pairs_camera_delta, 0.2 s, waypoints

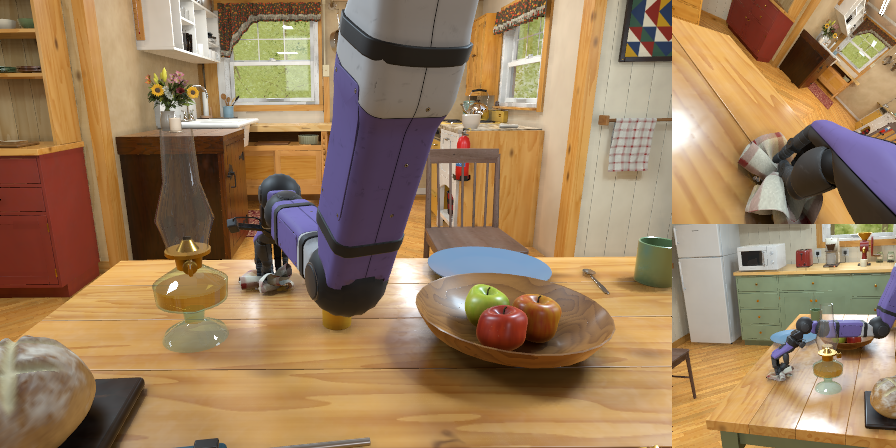R -150 115 1006, 1 96 27, -30 -26 92, 0, tips 17 57 114, 27 63 123, 5 44 118, -12 51 120, -27 54 107. Base. Camera 390, -1 -97 -26

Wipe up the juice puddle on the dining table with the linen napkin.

position x=+9 y=-5 z=+25 rotation rx=-0.2 ry=+0.0 rz=+0.0 thumb thumb_x=+3 thumb_y=+17 thumb_z=-13 index index_x=-7 index_y=-23 index_z=-8 middle middle_x=-1 middle_y=+0 middle_z=-1 ring ring_x=+0 ring_y=+0 ring_z=+0 little little_x=+0 little_y=+0 little_z=+0 | base forward=+0 left=+0 turn_left=+0.0
